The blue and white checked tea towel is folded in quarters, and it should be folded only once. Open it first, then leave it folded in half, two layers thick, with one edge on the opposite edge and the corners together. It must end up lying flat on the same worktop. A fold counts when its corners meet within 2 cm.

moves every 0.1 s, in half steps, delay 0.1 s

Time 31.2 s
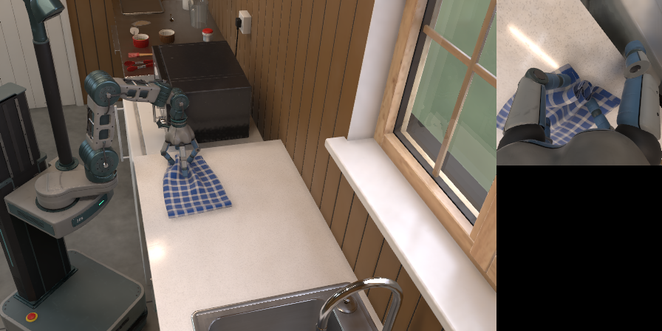C538 R448812646503599490597500525046t500467656i603500653m500532656r397500653e390720619

Ri507500496m500502501r493500496
Ri508500494r492500494
Rt500500501i509500494r491500494
R500498500499500503500i508500494m500502501r492500494
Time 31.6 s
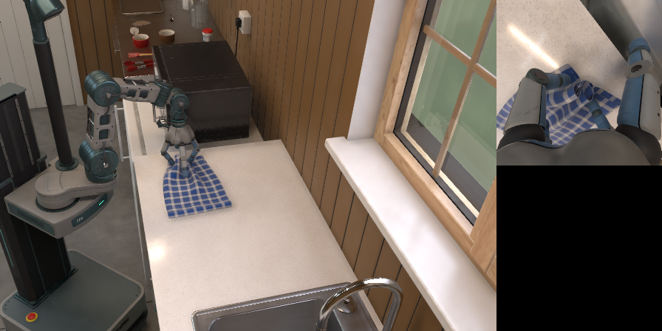C538 R448812646503599490597500525047t500467656i610500649m500533656r390500649e390720619

R500498500498500505500i507500495r493500495
R502496499498500507500i505500496m500501501r495500496
R502496499498500507500i504500497r496500497
R502498499498500505500t500494502m500506502r497500497
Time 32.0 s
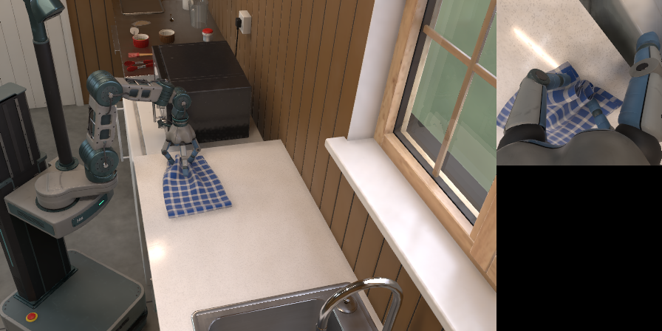C538 R448812646499599489597504525049t500466657i618500643m500534657r382500643e391720620

R500498500499500503500t500471505i504500497m500529505r496500497
Rt500448502i504500496m500546503r496500496
Rt500449497m500549499r496500497
Ri502500498m500546493
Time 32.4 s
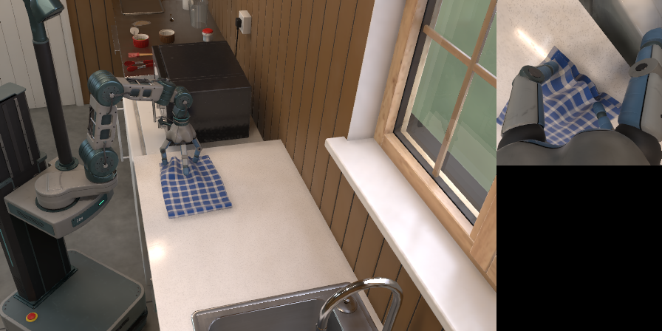C538 R448811646498599488597505525133t500419661i623500639m500571662r377500639e392720620

Rm500536488
Rm500525489
Rm500510495
Rm500494503
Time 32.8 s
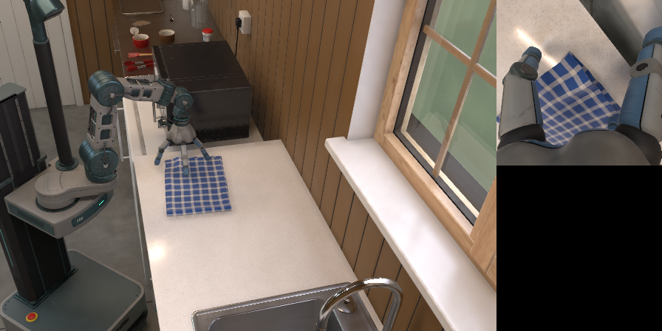C538 R448811646498599488597505525160t500407657i624500638m500605652r376500638e392720620

R496500500m500488506
R493500498m500489505
R492500497
R493500498
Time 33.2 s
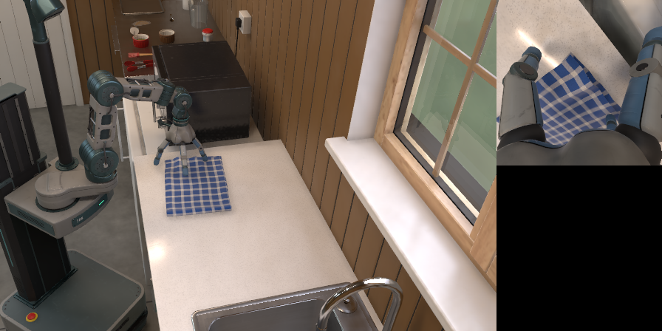C538 R447811646497599488597505525160t500406657i624500638m500596656r376500638e392720620

R493500498m500498501
Rm500498501
R497500499
Rm500498501
